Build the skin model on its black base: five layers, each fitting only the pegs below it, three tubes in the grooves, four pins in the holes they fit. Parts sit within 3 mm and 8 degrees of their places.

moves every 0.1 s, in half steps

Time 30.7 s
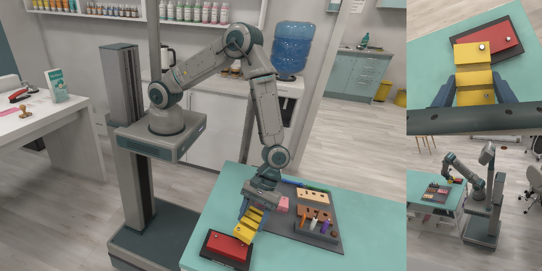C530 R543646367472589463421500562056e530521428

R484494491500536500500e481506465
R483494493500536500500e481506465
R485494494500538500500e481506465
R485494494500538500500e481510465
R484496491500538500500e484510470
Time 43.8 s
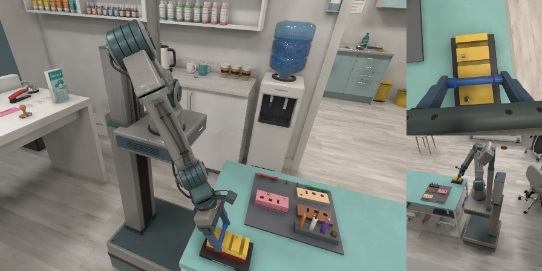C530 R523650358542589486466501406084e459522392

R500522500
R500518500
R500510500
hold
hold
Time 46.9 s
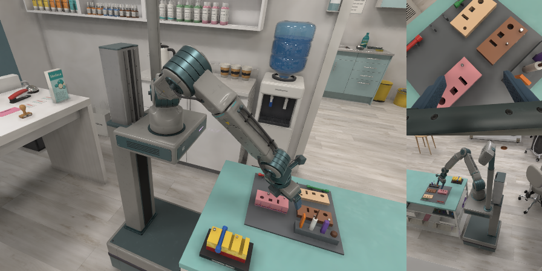C530 R584644398543585529555501417093e493534389

R576508547501464496500
R576508547503464497500
R576510549503462497500e563564504
R574510548503462497500e566564510
R572512546502464499500e571562520
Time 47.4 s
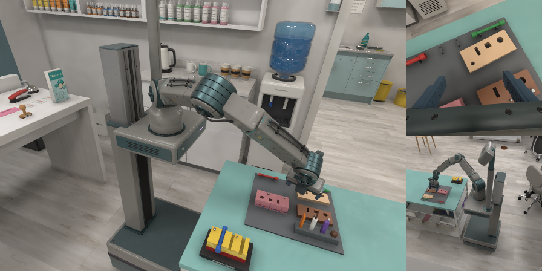C530 R605647410532583545581501441093e510550390

R574512546501464496500e577564528
R576514547501464496500e581570538
R577516549502468499500
R572520548502474499500
R559524542501484498500
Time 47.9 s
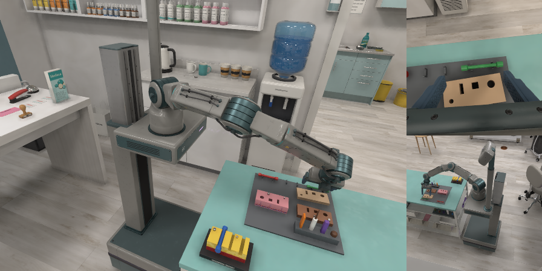C530 R625652423519582554594500467093e532568402

R540522528
R519512512500500500500
R508502502
hold
hold
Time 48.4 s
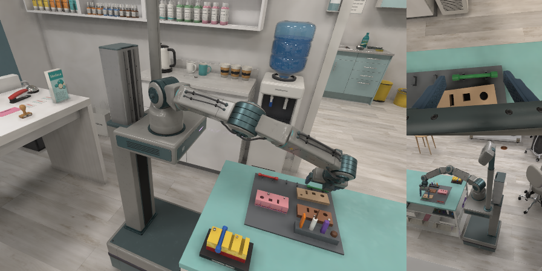C530 R629654426518582554595500468093e538574408

R502518507
R504534514499500498500
R504538516
R503530511
R502518507
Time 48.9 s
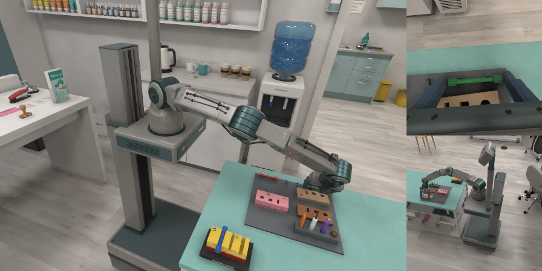C530 R630661429519582554595499468093e539578409

R501508502
hold
hold
hold
R500498500500500500484
hold
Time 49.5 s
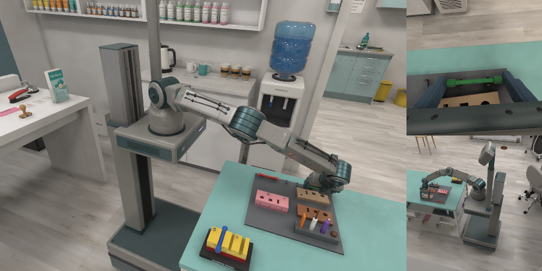C530 R630662429519582554595499468085e539578410

hold
hold
R495488496
R486466492
R467452476500506500490
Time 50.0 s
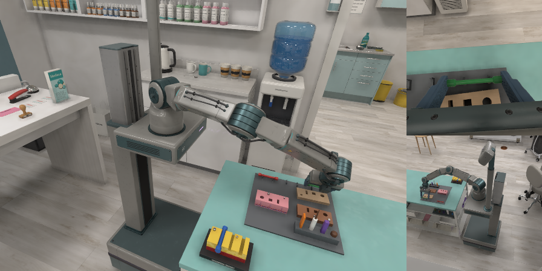C530 R628657428519582554595499467084e538575408

R441458460500516500500e437434438
R427468450500524500500e416434430
R428474448502532501500
R433478452502536501500
R433482452501536502500
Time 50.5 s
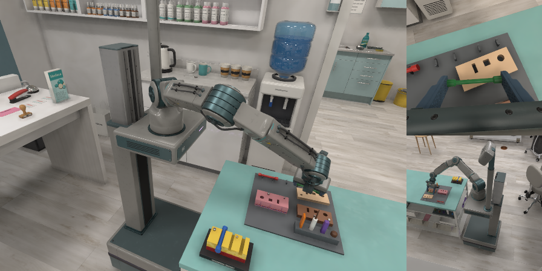C530 R609650414533582547582499443084e517557393

R433484450499536502500
R433484450500536500500
R433484452500536500500
R431486449502536501500e427458485
R431486449502536501500e429462488
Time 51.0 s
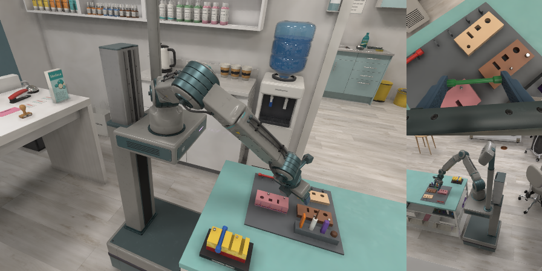C530 R591646401547582533558500418084e498542388

R431486449500534500500
R431488449500536500500
R431488449500536500500
R432488447500536500500
R432488447500536500500
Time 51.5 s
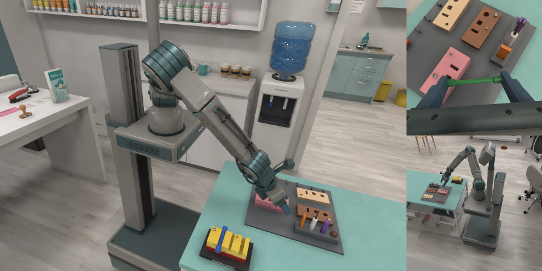C530 R572642387556582516527500404084e481532388

R431490449500536500500
R429492449500536500500
R428492446500536500500
R428494446502536501500
R429496449502536501500
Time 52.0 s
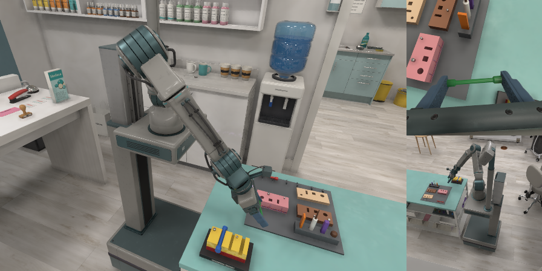C530 R553640373558582497494501400084e466525390

R429498449500536500500
R426502447498534501500
R422510446499530502500
R434520454500522500500
R453530468500512500500
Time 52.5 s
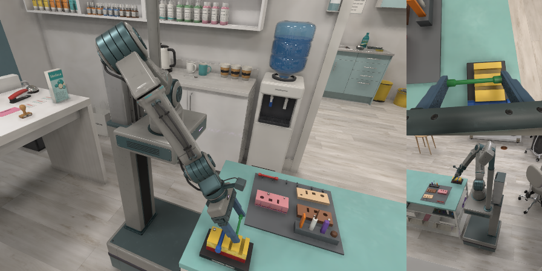C530 R534643360555582482468500405084e454524392

R474528482
R490514491500502500500
R499504498
hold
hold
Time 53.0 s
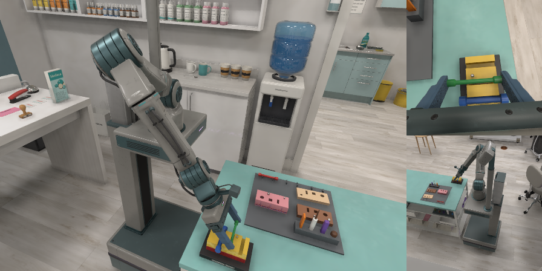C530 R531646358554582481466500406084e451527390

hold
R495508488498500499500
R491518479496498501500
R494524484
R499526496
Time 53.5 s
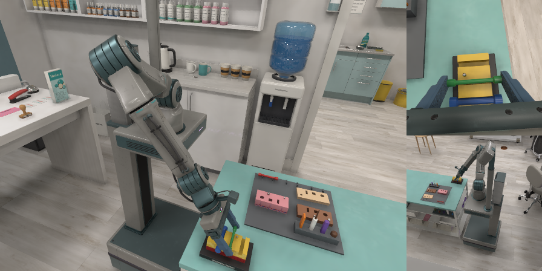C530 R530650355554581480467499406084e451530388

R500522500
R498518501
R498510499
R500504500
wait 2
R500500500
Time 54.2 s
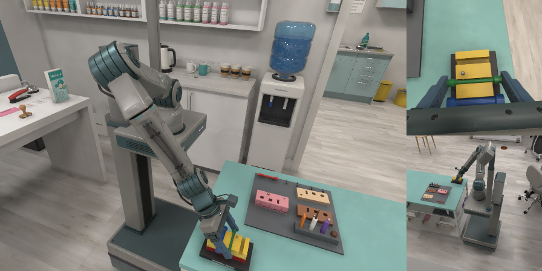C530 R530652355555581480467498406084e450533387

hold
hold
hold
R500500500500500500514
R500500500500500500509
hold
